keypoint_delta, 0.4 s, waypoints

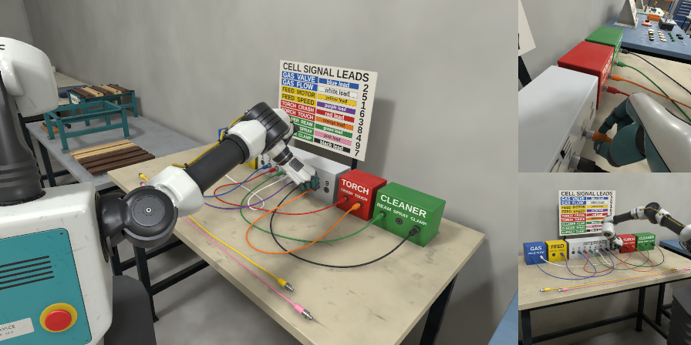R 187 529 1035, 38 87 32, 65 0 -76, 2, tips 15 35 124, 16 58 125, 7 45 63, -10 43 56, -22 42 51. Base. Camera 587, 0 42 91, 100 -1 0

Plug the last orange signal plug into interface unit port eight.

R497501511513499488505499493t506533484i507468483m500500500r500500500l500500500 B500500500
